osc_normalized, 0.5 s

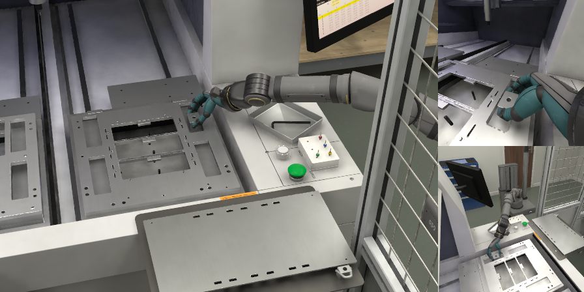R 652 -428 -17, 65 -1 -76, -2 -100 0, 36, tips 13 16 104, 18 64 105, 4 65 105. Camera 932 923 979, -20 -76 -62, -97 25 0

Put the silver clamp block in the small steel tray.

[-0.002, 0.001, 0.105, 0.000, 0.000, 0.000, 0.50, -0.001, 0.036, -0.012, -0.005, -0.034, -0.010, 0.000, -0.023, -0.005]
